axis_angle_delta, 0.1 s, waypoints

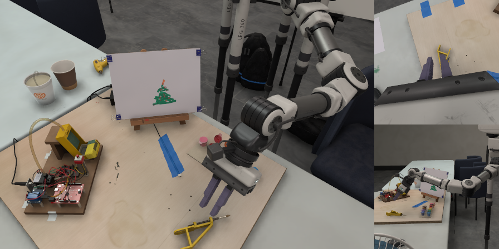R 869 -377 136, 41 -47 -78, -74 -67 1, 19. Camera 1168 -456 694, -70 6 -71, 8 100 1

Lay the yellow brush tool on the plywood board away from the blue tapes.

position: -0.1 0.1 0.3; rotation: -0.39 0.36 -0.85 0.5
